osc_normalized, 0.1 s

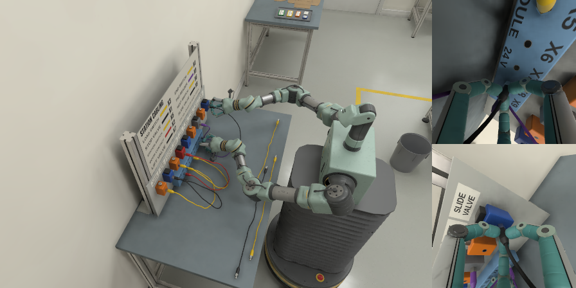R 731 -297 167, 94 0 -34, -34 0 -94, 11, tips 0 -16 132, 10 5 130, -11 6 131. L 733 -116 52, 92 -19 -35, 37 72 59, 11, tips 0 16 130, 9 -7 130, -11 -6 131. Base. Camera 265 911 1299, 23 -62 -75, -95 -31 -3

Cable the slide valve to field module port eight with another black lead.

[-0.014, 0.002, -0.003, 0.000, 0.000, 0.000, 1.00, 0.000, 0.000, 0.000, 0.000, 0.000, 0.000, 0.000, 0.000, 0.000, -0.023, 0.003, -0.003, 0.000, 0.000, 0.000, 1.00, 0.000, 0.000, 0.000, 0.000, 0.000, 0.000, 0.000, 0.000, 0.000, 0.000, 0.000, 0.000]
